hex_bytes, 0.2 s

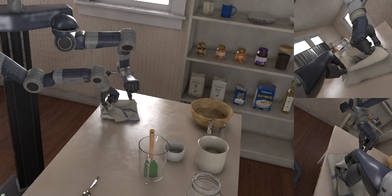R -144 874 1483, -5 100 -7, 56 9 82, 0, tips 18 39 106, 19 51 108, 6 45 62, -10 43 56, -22 42 51. L -25 852 1544, 20 77 -61, -24 64 73, 0, tips 15 -42 125, 16 -55 126, 6 -45 63, -10 -43 56, -22 -42 51. Camera 904, 4 48 88, 100 -7 0

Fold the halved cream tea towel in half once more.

8077F681C800800800FF080080080080080080080080080080080080080080080081383082C7CD812817FFF800800800800800800800800800800800800800800800
